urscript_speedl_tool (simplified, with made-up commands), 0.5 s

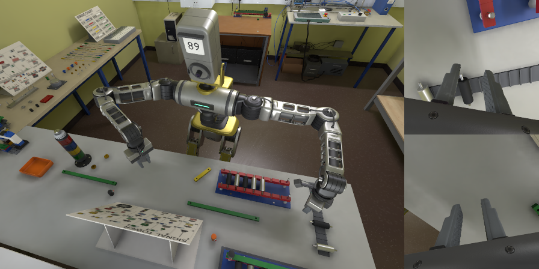R -296 737 492, 0 100 0, -72 0 -70, 28. L 408 793 299, -1 100 0, 65 0 76, 33. Base. Camera 1665, -3 74 67, 100 4 0

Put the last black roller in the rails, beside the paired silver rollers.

right: speedl(in_tool([0.000, 0.000, 0.000, 0.00, 0.00, 0.00]), a=5)
right: rq_move(190)
left: speedl(in_tool([-0.147, 0.001, 0.035, 0.00, 0.01, -0.84]), a=5)
left: rq_move(179)
set_base([0.000, 0.000, 0.000])
